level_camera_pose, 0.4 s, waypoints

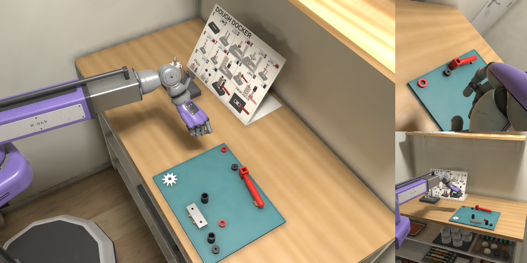R 3 1044 846, 0 100 0, 75 0 -66, 16, tips 17 23 104, 17 72 106, 6 36 87, -9 31 79, -19 32 70. Base. Camera 1172, 0 78 63, 100 0 0
R501761462500600500575500434016t500500500i500500500m500500500r500500500l500500500 B500500500

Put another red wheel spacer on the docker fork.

R510767429499600500539500408017i500499500m500500499
